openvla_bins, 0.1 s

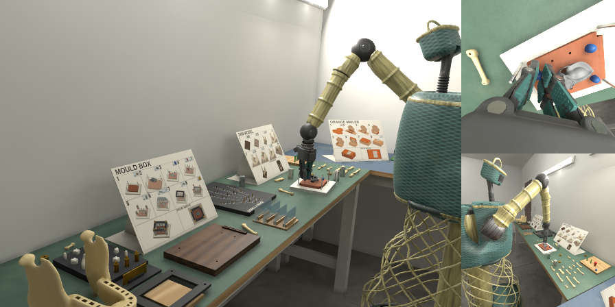R 385 115 2062, -3 97 22, 93 -5 37, 10. Base. Camera 1487, 4 -97 -22

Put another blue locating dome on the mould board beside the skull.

128 129 128 128 128 128 1 128 128 128
